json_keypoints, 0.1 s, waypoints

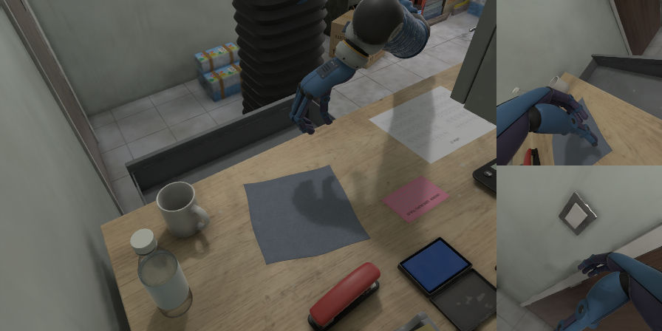R 844 87 516, 0 0 -100, 100 0 0, 116, tips 15 -27 139, 23 111 142, 6 111 142, -11 112 137. L 450 868 284, -3 0 -100, -97 26 2, 31, tips 15 -18 145, 22 -62 141, 6 -64 142, -10 -68 137. Camera 849 1355 777, -29 -65 -71, -87 48 -9
{"right": {"points": [844.6, 87.2, 636.1, 776.2, 86.9, 516.2, 912.4, 87.0, 515.9], "thumb": [15.0, -27.0, 138.7], "index": [23.0, 110.7, 142.2], "middle": [6.1, 111.0, 142.1], "ring": [-10.5, 111.5, 137.5]}, "left": {"points": [453.0, 867.7, 404.4, 425.6, 874.3, 285.1, 474.4, 861.3, 283.8], "thumb": [15.2, -17.9, 145.5], "index": [22.4, -62.5, 141.1], "middle": [5.8, -64.5, 141.6], "ring": [-10.4, -67.7, 137.4]}}

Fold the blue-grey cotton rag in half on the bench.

{"right": {"points": [844.4, 87.1, 636.9, 776.1, 86.9, 517.0, 912.3, 87.0, 516.8]}, "left": {"points": [451.2, 923.9, 346.1, 421.0, 931.0, 226.8, 475.5, 918.1, 225.4], "thumb": [15.2, -15.2, 144.1], "index": [22.7, -66.6, 141.7], "middle": [5.8, -66.3, 142.1], "ring": [-10.4, -68.5, 137.5]}}
